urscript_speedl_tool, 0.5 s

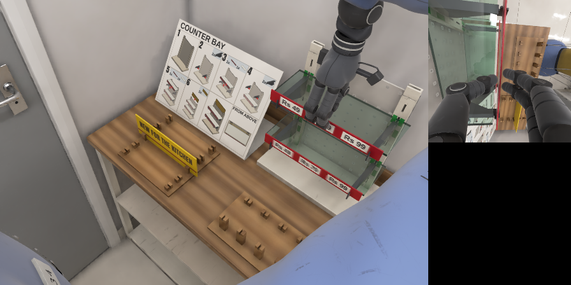R 254 612 625, -4 100 -5, -68 -6 -73, 8, tips 0 -15 176, 15 16 178, -15 16 178. Camera 934, 0 75 66, 100 0 0

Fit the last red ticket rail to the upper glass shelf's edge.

speedl(in_tool([0.000, 0.001, -0.021, 0.00, 0.00, 0.00]), a=5)
rq_move(214)
set_thumb([0.000, -0.012, 0.000])
set_index([0.000, 0.002, 0.000])
set_middle([0.000, 0.002, 0.000])
